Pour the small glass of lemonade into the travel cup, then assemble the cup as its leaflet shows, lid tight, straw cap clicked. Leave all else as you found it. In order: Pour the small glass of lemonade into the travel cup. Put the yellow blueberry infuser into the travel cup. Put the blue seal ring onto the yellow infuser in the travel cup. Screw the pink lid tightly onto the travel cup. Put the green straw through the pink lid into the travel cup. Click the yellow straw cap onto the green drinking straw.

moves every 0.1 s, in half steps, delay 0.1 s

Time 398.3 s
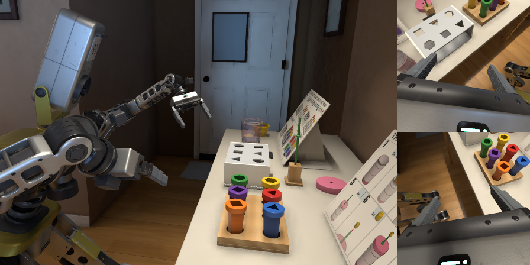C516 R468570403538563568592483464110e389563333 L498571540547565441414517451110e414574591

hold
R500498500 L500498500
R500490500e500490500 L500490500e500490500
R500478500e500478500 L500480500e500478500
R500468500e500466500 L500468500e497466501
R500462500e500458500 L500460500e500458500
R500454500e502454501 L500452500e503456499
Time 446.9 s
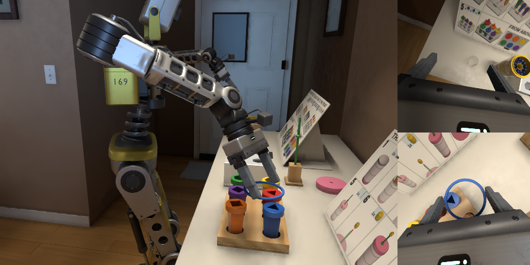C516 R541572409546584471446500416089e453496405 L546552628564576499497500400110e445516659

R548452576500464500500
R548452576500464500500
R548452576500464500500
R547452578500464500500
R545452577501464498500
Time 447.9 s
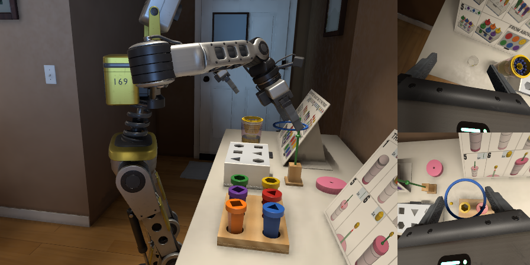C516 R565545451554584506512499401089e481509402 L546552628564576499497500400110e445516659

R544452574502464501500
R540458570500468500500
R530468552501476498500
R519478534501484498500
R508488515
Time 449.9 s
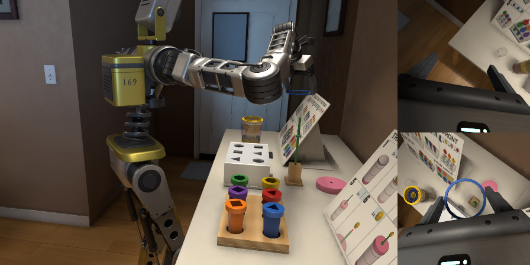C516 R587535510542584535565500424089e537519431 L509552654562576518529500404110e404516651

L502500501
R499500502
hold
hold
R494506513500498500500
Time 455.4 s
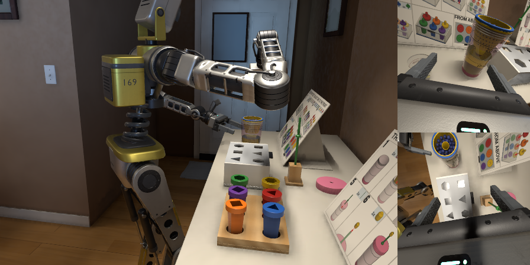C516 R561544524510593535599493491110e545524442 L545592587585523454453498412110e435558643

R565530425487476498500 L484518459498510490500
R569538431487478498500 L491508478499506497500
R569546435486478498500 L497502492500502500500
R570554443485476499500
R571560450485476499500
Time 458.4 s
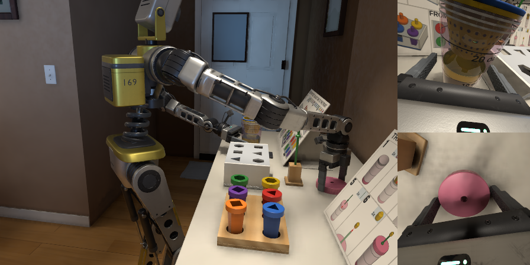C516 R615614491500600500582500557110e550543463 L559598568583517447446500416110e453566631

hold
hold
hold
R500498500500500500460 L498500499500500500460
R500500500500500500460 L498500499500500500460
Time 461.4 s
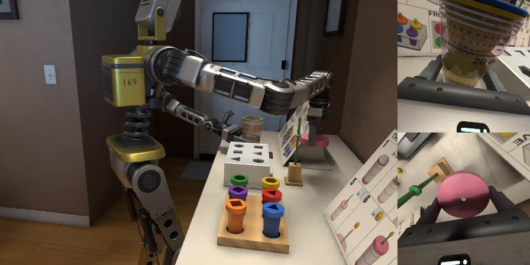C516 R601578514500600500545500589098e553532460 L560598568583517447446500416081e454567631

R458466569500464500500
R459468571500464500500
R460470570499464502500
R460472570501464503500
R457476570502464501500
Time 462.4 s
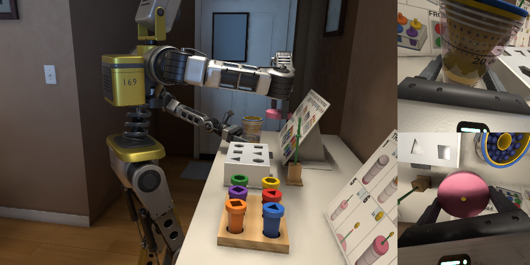C516 R577564553500600500478500598098e559523484 L560598568583517447446500416081e454566631

R457496570500464500500
R457502570500466500500
R461508568500468500500
R464514560500470500500
R474516545503476499500
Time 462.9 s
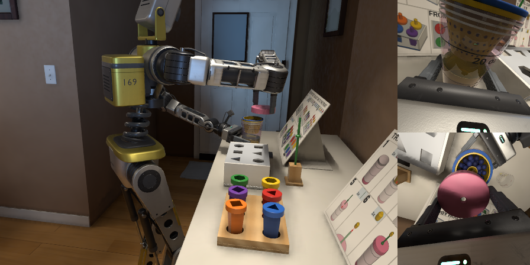C516 R565565571500600499449500586098e557523500 L560598568583517447446500416081e454566631

R483514527503484499500
R492508512
R497502505500498500500
hold
hold
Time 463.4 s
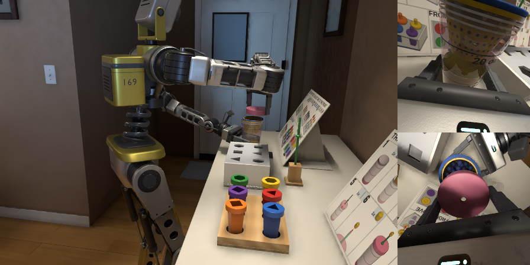C516 R563567575500600500442500582098e557524503 L560598568583517447446500416081e454566631

R494502495
R487504489
R479508483
R474512481
R477516482
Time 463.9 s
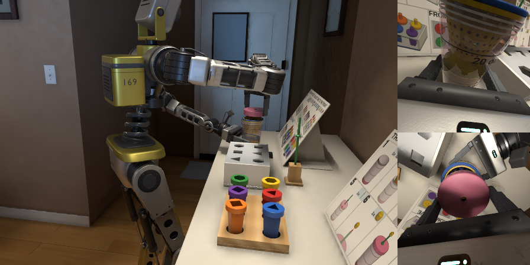C516 R559569571500600501442500582098e557525500 L560598568583517447446500416081e454566631

R486516489
R494516495
R498514499
R499508502
R499506502
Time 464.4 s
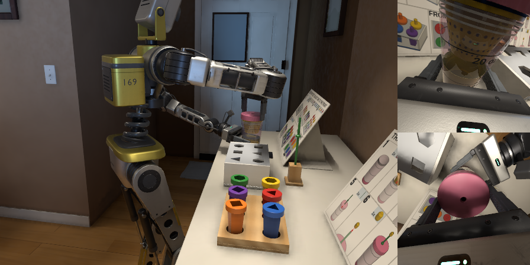C516 R557573570500600500442500582098e557527498 L560598568583517447446500416081e454566631

R499506502
R500506500
R500508500
R500510500
R500508500
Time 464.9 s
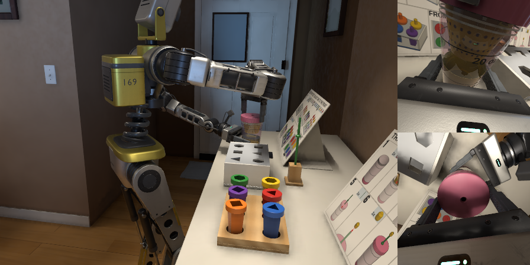C516 R557575570500600501442500582098e557528498 L560598568583517447446500416081e454566631

R500506500
R500506500
hold
hold
R501506498500542500500
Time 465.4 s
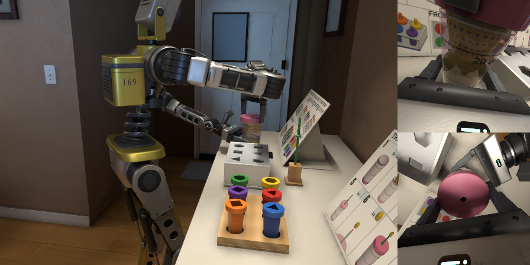C516 R557575570500600500442500582098e557528498 L560598568583517447446500416081e454566631

R501506498500586500500
R501506498500602500500
R501506498500604500500
R501506498500604500500
R501506498500604500500e496520500
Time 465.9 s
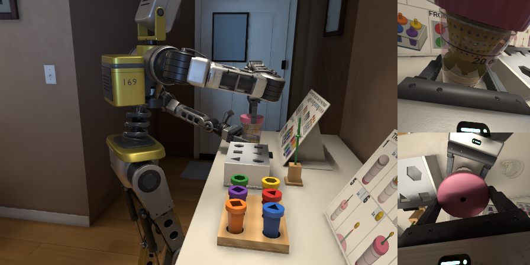C516 R557575570500600500517500599098e556530499 L560598568583517447446500416081e454566631

R501506498500604500500
R501506498500604500500
R501506498500604500500e500500496
R500506500500606500500
R500506500500606500500
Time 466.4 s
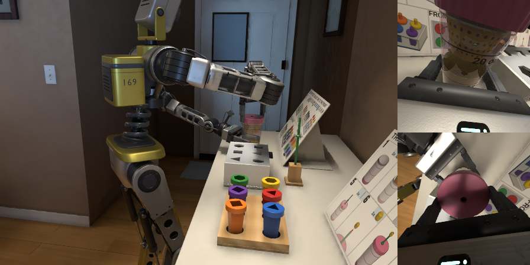C516 R557575570500600500594500533098e556533499 L560598568583517447446500416081e454566631

R500506500500604500500
R500506500500604500500e502494496
R500506500500604500500
R500506500500604500500
R500506500500604500500
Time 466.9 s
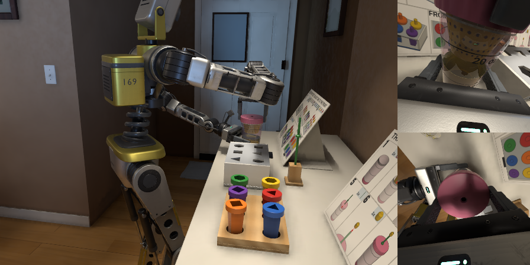C516 R556575570500600500581500442098e556533499 L560598568583517447446500416081e454566631

R500506500500604500500e501500498
R500506500500604500500e504490497
R500506500500604500500
R500504500500604500500
R500504500500604500500
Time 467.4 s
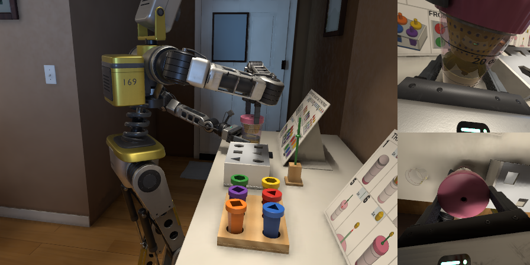C516 R556576570500600500508500400098e556533499 L560598568583517447446500416081e454566631

R500504500500604500500e503492499
R502504501500604500500
R503504499500606500500
R503504499500604500500
R501504498500596500500
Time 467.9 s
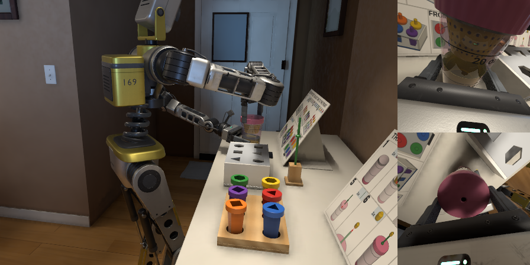C516 R556576570500600500417500444098e555534499 L560598568583518447446500416081e454566631

R500504500500562500500
hold
hold
R501504498
R501504498500502500514
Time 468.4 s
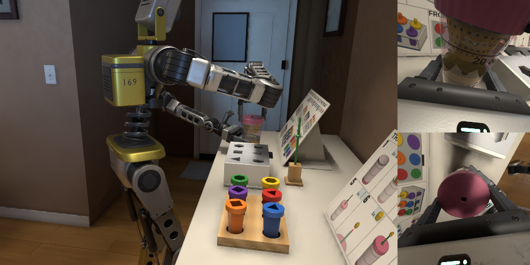C516 R556576570500600500405500468098e555535499 L560598568583517447446500416081e454566631

R501502498
R500500500500492500500
R500496500500454500500
R500498500500414500500
R500500500500396500500
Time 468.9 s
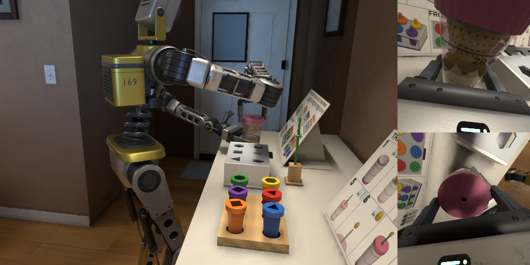C516 R557576570500600500420500440110e555534499 L560598568583517447446500416081e454566631

R500500500500394500500
R500500500500394500500
R500500500500392500500
R500500500500392500500
R500500500500394500500
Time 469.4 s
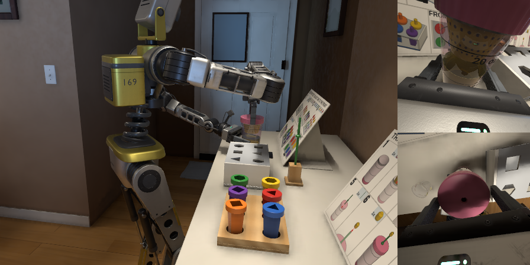C516 R556576570500600500499500400110e556531499 L560598568583517447446500416081e454566631

R500500500500394500500
R500498500500392500500
R500500500500392500500
R500500500500394500500
R500500500500394500500
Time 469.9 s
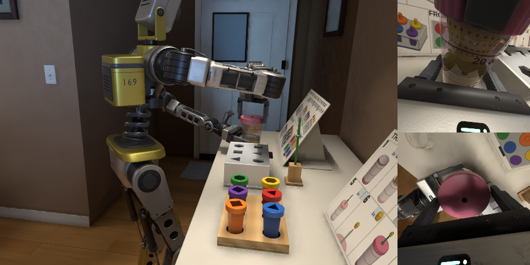C516 R556576570500600499584500445110e557528499 L560598568583517447446500416081e454566631

R500500500500392500500
R500500500500392500500
R500500500500392500500
R500500500500392500500
R500500500500394500500
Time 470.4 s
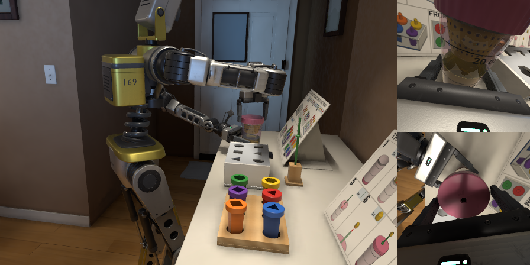C516 R556576570501600500586499551110e558525498 L560598568583517447446500416081e454566631

R500500500499394502500
R500500500499392502500
R500500500500392500500
R500500500500394500500
R500500500500394500500
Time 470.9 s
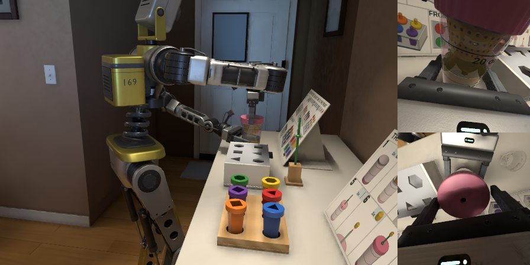C516 R556576570500600500512500599110e558523498 L560598568583517447446500416081e454566631

R500500500500392500500
R500500500500392500500
R500500500500394500500
R500500500500394500500
R500500500500400500500
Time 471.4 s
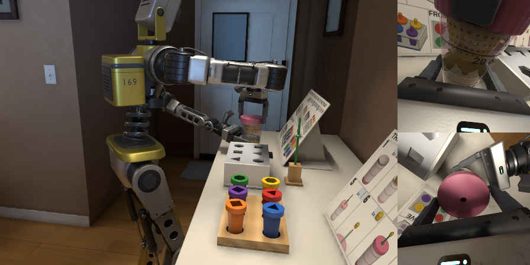C516 R556576570500600500423500564110e558522498 L560598568583517447446500416081e454566631

R500500500500436500500
hold
hold
hold
R500500500500500500460
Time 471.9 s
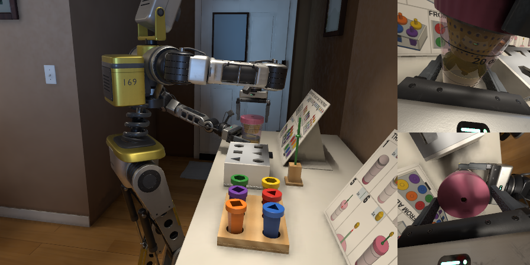C516 R556576570500600500405500530110e558521498 L560598568583517447446500416081e454566631

R500500500500500500460
R500500500500500500460
hold
hold
hold
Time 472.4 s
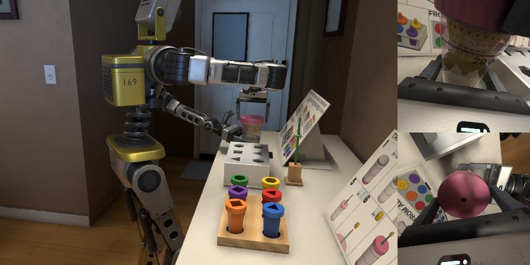C516 R556576570500600500405500530098e558521498 L560598568583517447446500416081e454566631

R500500500500500500490
R500500500500500500490
R500500500500522500490
R500500500500560500500
R500500500500588500500
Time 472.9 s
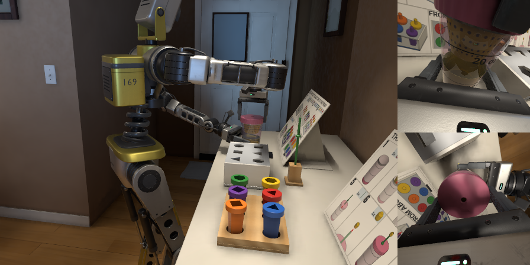C516 R556576570500600500409500542098e558521498 L560598568583517447446500416081e454566631

R500500500500596500500
R500500500500596500500
R500500500500596500500
R500500500500596500500
R500500500500596500500
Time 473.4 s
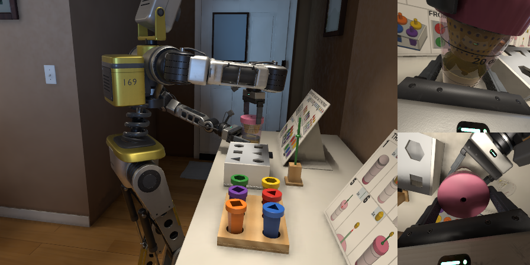C516 R556576570500600500484500599098e558523498 L560598568583517447446500416081e454566631

R500500500500598500500
R500500500500598500500
R500500500500596500500
R500500500500596500500
R500500500500596500500
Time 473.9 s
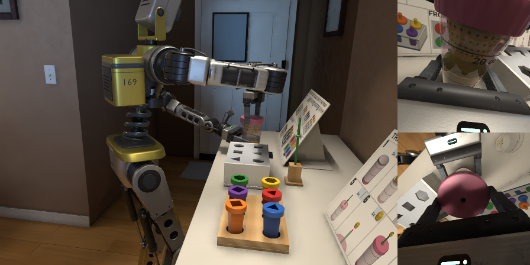C516 R556576570500600500561500579098e558524498 L560598568583517447446500416081e454566631

R500500500500596500500
R500500500500596500500
R500500500500598500500
R500500500500588500500
R502500501500572500500
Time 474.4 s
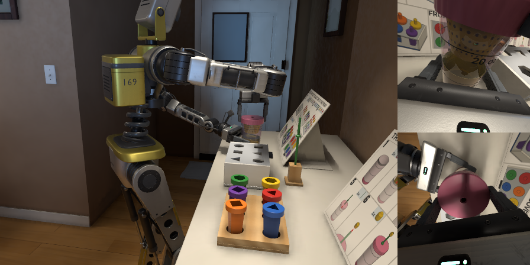C516 R556576570500600500600500497098e557526498 L559598568582518446445500417080e455564632

R504500500501562498500 L504500502501496498490
R502500501501554498500 L502500501501496498490
R502500501500538500500 L502500501500494500490
R500500500500516500500
hold
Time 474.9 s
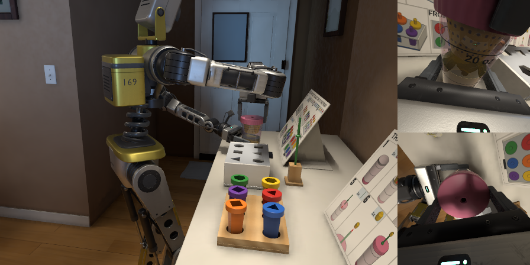C516 R556576570500600500592500461098e557527498 L560598568583517447446500416080e455566631

hold
hold
hold
R500500500500534500500
R500500500500564500500
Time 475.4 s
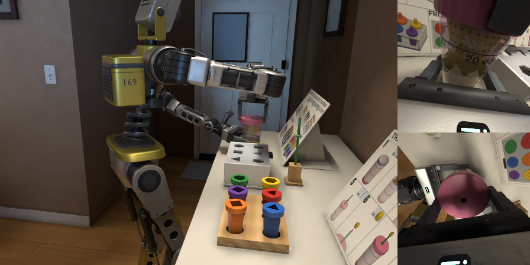C516 R556576570500600500587500451098e557527498 L560598568583517447446500416080e454566631

R500500500500548500500
hold
R504500500501516498500
hold
R503500499500514500500
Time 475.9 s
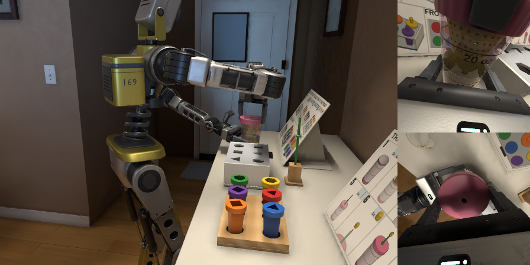C516 R556576570500600500579500438098e557528498 L559598568580518443442500418080e457562634

R503500499500514500514 L506498501499490497530
hold
hold
hold
hold
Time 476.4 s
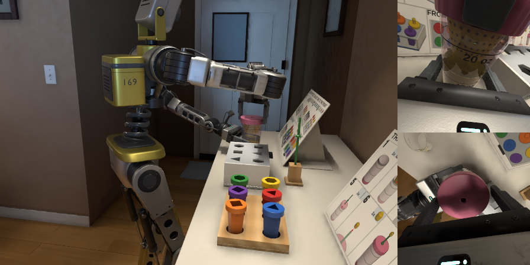C516 R557576570500600500575500434110e557528498 L560598568582518446445500417080e456564633

hold
hold
hold
R500498500 L499500502
R500494500 L493498505
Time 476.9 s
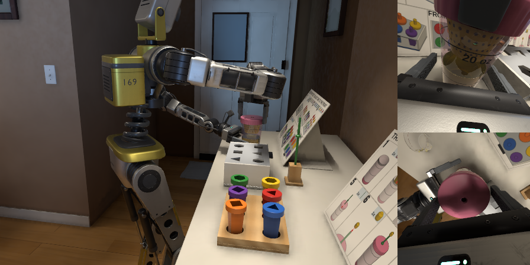C516 R556576570500600500575500434110e557528498 L560598568583517447446500416110e454566631

R500486500 L483496512
R501470498 L468492525
R503456490501502498500 L453488533
R508454469503506493500 L448482539501498503500
R516458448507510490500 L448474544502496505500
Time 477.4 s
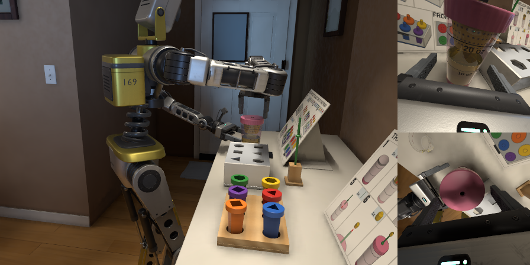C516 R557569569501600501574500433110e558525497 L551596574583518447446500416110e448564636

R522464426509514486500 L457458553504492511500
R526470413510516485500 L467444564506488516500e439468530
R529474407510516483500 L473432569508486520500
R529474407510516483500 L476426573507484521500
R527474407510518485500 L476426573507482523500
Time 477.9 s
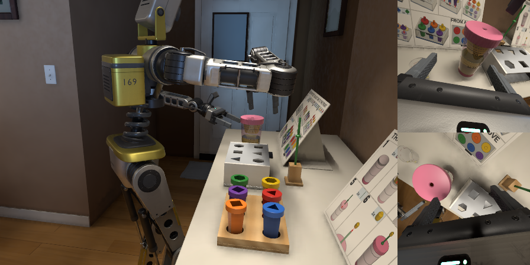C516 R564560547516598509564497423110e558521474 L541581590585532457455497411110e431556644

R529474407511518486500 L477426576508482524500
R529474407510516483500 L477424576508482524500e482424533
R527474407510516483500 L478424574508482524500
R527472407510518483500 L477424576508484524500
R527472407510518483500 L477424576508484524500
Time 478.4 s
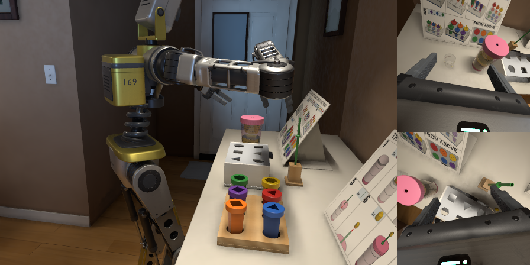C516 R573552519535592517548497412110e545518440 L533559613580555476474496404110e423535653

R528474409510516483500 L475424575508482524500
R525476416510514485500 L473426574508482524500
R519482438507512490500 L473428574508484524500
R512488461505508494500 L476432568509484522500
R507496481 L483448554507488517500
